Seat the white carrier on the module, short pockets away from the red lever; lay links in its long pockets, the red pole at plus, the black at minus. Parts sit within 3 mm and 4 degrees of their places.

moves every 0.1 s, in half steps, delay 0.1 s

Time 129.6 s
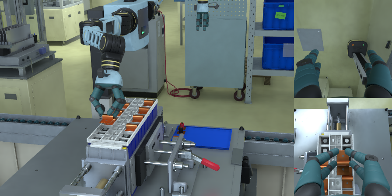C519 R464620552490590457403500524012t518484628i519511627m481524631r481477631e444572648 L576601834500600500475500403112t519566631i519434631m481434631r481566631e522552888

R481524492
R494518499
hold
hold
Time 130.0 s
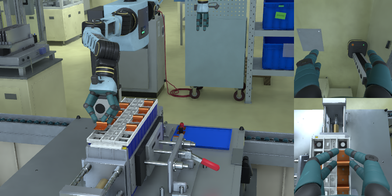C519 R460624550489589456403500524012t518484628i519511627m481524631r481477631e446572648 L576601834500600500475500403112t519566631i519434631m481434631r481566631e522552888

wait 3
R499496504
R499496506
hold
hold
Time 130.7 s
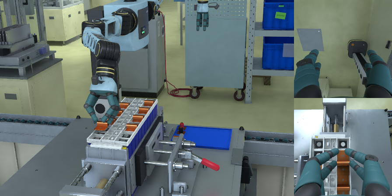C519 R461624550489589456403500524012t518484628i519511627m481524631r481477631e446572648 L576601834500600500475500403112t519566631i519434631m481434631r481566631e522552888

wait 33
R500500502
R498504502
R498510502
R498516502
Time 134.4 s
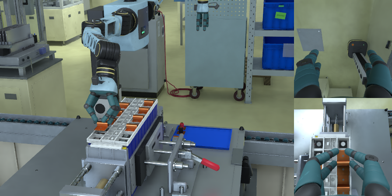C519 R461625550489589456403500524012t518484628i519511627m481524631r481477631e446572648 L576601834500600500475500403112t519566631i519434631m481434631r481566631e522552888

R498516502
R498512504
hold
R498500504
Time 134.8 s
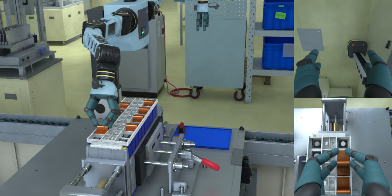C519 R461628550489589456403500524012t518484628i519511627m481524631r481477631e446573648 L576601834500600500475500403112t519566631i519434631m481434631r481566631e522552888

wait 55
Rt500499501i500502501m500490497r500510497
R499496504t500493502i500509503m500497499r500503499
Rt500488502i500516503m500504500r500496500
Rt500488502i500516503m500506500r500494500
